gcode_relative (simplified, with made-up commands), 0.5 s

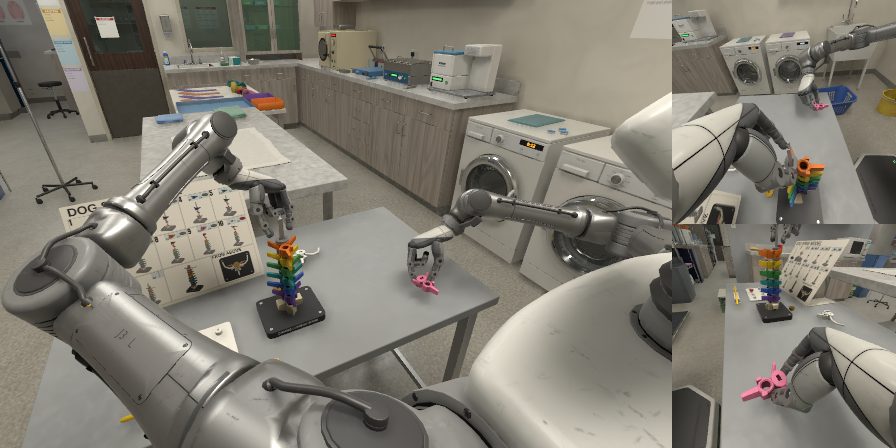R 540 -212 818, -40 31 -86, 61 79 0, 11, tips 15 30 135, 17 69 136, 7 47 75, -11 45 66. L 645 127 1008, -44 -9 -90, -36 93 8, 20, tips 14 -26 134, 17 -76 136, 7 -47 80, -11 -43 71. Base. Camera 20 287 1394, 77 -37 -51, -43 -90 0

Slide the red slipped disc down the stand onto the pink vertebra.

T1 G91 G1 X21.9 Y70.9 Z86.1 A0.1 B0.4 C-2.0 S0.0
T2 G91 G1 X6.4 Y68.9 Z4.4 A-0.3 B-0.3 C2.5 S20.7
T2 M100 (index) 0.2 0.1 -0.9
